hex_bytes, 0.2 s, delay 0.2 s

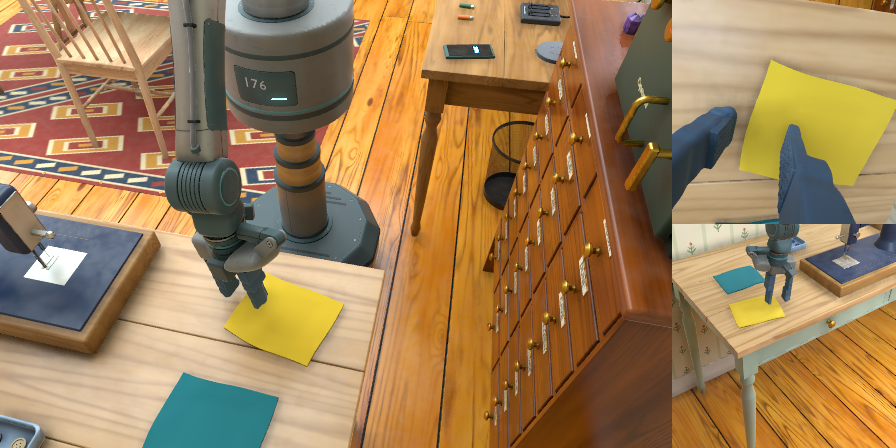R -149 679 432, 14 99 -6, 89 -15 -44, 46. Camera 1476, -2 76 66, 100 2 0

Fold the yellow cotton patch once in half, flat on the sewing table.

8047E18408008008007D9
